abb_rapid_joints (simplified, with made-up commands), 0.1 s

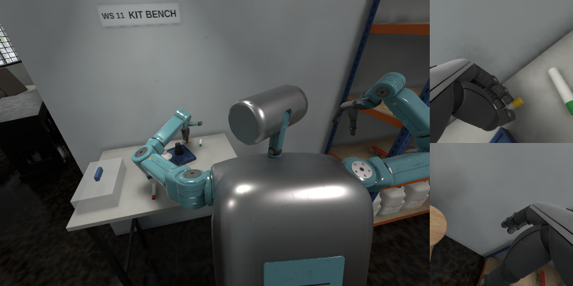R joints 134 89 -62 125 -81 103 -143, 414 -386 223, 0 0 -100, 100 0 0, 96, tips 15 -12 123, 21 106 124, 4 106 125. L joints 95 46 -63 85 51 -81 48, 706 318 31, 0 0 -100, -97 -25 0, 7, tips 15 -36 124, 24 -57 126, 6 -58 125. Torso joints 106. Base. Camera -272 187 616, 85 -3 -53, -6 -100 -4
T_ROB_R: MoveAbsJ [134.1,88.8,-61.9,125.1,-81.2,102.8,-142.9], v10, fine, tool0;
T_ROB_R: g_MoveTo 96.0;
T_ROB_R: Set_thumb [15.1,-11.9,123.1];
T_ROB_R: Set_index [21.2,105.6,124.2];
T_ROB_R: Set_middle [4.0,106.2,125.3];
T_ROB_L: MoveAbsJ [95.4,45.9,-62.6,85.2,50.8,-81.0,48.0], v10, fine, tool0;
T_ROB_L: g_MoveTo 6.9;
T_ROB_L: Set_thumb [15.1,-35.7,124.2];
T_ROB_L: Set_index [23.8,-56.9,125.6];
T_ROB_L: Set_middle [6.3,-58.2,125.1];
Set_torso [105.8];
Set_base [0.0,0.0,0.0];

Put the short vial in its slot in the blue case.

T_ROB_L: MoveAbsJ [96.5,45.9,-62.1,85.6,51.4,-82.4,47.8], v60, fine, tool0;
T_ROB_L: g_MoveTo 0.0;
T_ROB_L: Set_thumb [15.9,-44.0,121.8];
T_ROB_L: Set_index [23.2,-53.3,123.9];
T_ROB_L: Set_middle [6.0,-54.2,123.5];
Set_base [0.1,0.0,0.0];
